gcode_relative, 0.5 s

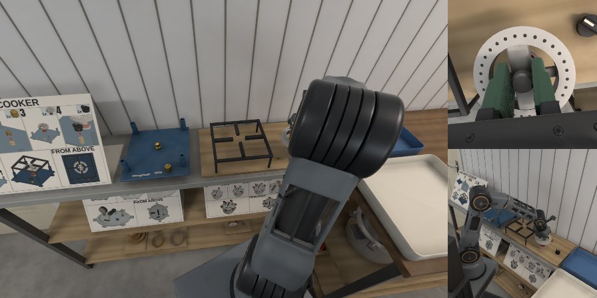R 367 -337 918, 36 -13 -92, -35 -94 0, 22. Base. Head -27 47. Camera 11 130 1407, 61 -31 -73, -45 -89 0

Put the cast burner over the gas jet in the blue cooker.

G91 G1 X0.9 Y-0.3 Z28.8 A0.0 B0.0 C0.0 S0.0
